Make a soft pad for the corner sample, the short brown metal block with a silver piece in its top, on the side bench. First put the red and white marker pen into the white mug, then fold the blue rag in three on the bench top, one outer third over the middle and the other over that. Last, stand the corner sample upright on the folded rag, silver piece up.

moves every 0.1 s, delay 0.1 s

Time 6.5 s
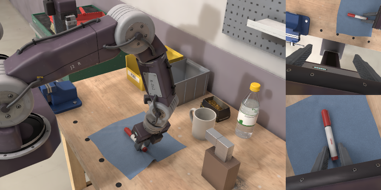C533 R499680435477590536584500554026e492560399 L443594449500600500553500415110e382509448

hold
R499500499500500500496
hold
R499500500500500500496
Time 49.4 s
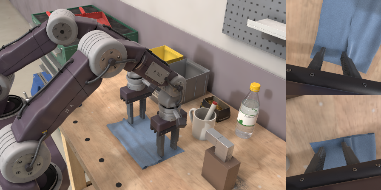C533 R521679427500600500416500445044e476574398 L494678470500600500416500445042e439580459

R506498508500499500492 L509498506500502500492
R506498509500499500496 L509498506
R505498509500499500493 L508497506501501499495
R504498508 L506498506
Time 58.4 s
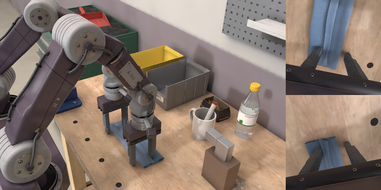C533 R499680417500600500415500447060e465563393 L475679456500600500415500447060e428568452

R494497497 L494497497
R493497496 L494497497
R492496495 L493496497
R493496496 L492496496
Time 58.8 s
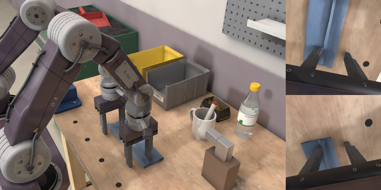C533 R496679416500600500415500447060e463562392 L472678455500600500415501447060e427566451

R493497496 L493497496
R493498496 L493498496
R494499496 L493499496
R493499496 L493499496
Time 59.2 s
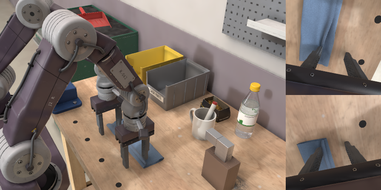C533 R494678414500600500415500447060e461560391 L470678453500600500415501447060e425565450

R492499496 L493499496
R492499495 L492499495
R493500495 L492500495
R495500497 L494500497
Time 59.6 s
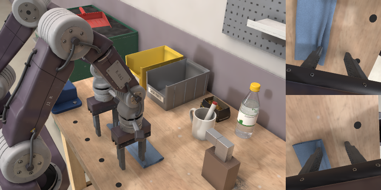C533 R491678412500600500416500447060e460559389 L467677451500600500415501447060e423563449

hold
R499499500
hold
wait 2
R499495499 L499498500
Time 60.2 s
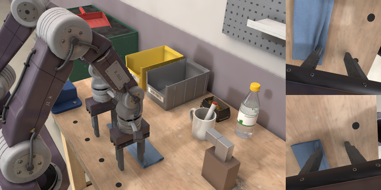C533 R490678412500600500415500447060e459559389 L466678451500600500415500447060e422563449

R499490499 L499496500
R500484498 L499495500
R501479496500500500504 L499494501
R505475495 L499492502
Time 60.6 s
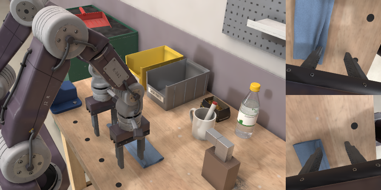C533 R491674411500600500416500447060e457557387 L466676451500600500415500447060e422562449

R508472495500500500506 L499492502
R513470495 L499493502
R518469495 L499495502
R522469496 L500496503
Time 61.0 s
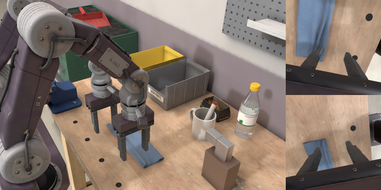C533 R494663409500600501416501446066e452554382 L466673452500600500415500447060e420561449

R525469497499500500505 L501498505
R529471497 L502498507
R532474498 L503499508
R533478498 L504499508
